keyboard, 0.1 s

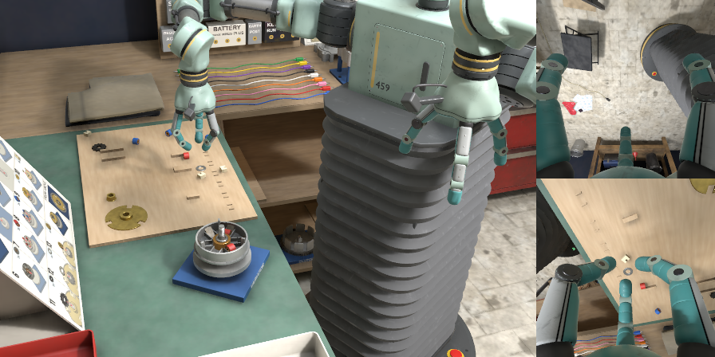R -149 689 1215, 0 100 -1, -85 1 52, 29, tips 0 -22 147, 19 11 147, -20 11 147. L 287 468 770, 0 100 0, -73 0 68, 142, tips 0 82 147, 71 -41 147, -71 -41 147. Base. Camera 1601, 1 54 84, 100 -2 0

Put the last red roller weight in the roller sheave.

R> a9 f17 w26 q2 x1
